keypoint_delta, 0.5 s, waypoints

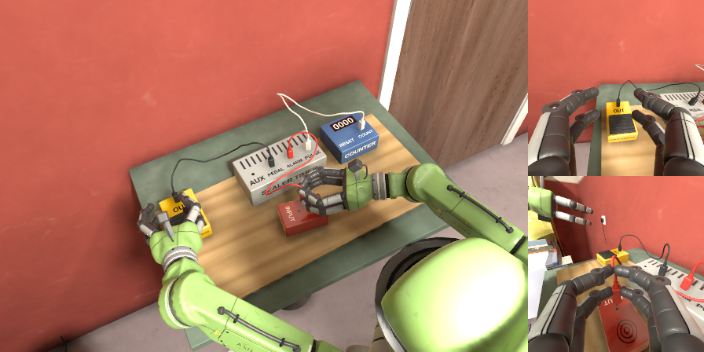R 25 818 564, -98 19 10, 10 -1 100, 0, tips 19 -9 143, 18 5 142, -18 12 145, -18 -11 144. L -254 746 484, -33 32 89, 94 0 34, 49, tips 18 33 147, 18 -32 147, -18 -33 147, -18 32 147. Base. Camera 956, -6 80 60, 100 8 0

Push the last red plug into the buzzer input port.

R491534500496471502496471502t500520489i500474484m500464478r500535479 L500500500504500502496500499t500500500i500500500m500500500r500500500 B500500500
